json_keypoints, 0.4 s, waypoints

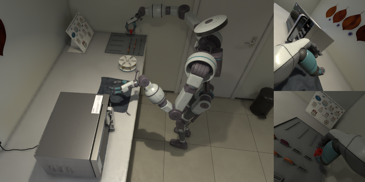R 885 -447 130, 0 -1 -100, 95 31 0, 30, tips 22 32 153, 33 82 155, 9 83 154. L 648 481 191, 97 0 -26, 0 -100 0, 56, tips 21 -20 153, 34 -96 154, 9 -96 154. Base. Camera 40 1543 1439, 24 -64 -73, -93 -37 2
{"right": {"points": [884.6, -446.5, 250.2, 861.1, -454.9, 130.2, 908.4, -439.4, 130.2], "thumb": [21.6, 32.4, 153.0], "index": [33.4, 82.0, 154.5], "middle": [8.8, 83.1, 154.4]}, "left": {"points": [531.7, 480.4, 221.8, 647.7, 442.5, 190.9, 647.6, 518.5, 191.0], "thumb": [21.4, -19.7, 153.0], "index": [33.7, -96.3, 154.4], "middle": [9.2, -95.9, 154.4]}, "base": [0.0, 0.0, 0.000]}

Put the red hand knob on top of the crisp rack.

{"right": {"points": [858.3, -369.5, 259.9, 845.2, -381.7, 139.9, 870.4, -356.9, 139.9], "thumb": [22.5, 44.0, 150.2], "index": [32.7, 76.9, 153.4], "middle": [8.4, 77.2, 152.5]}, "left": {"points": [531.4, 480.8, 221.6, 647.3, 442.8, 190.5, 647.3, 519.0, 190.7], "thumb": [21.6, -20.3, 153.3], "index": [33.6, -96.6, 154.4], "middle": [9.3, -96.1, 154.5]}}
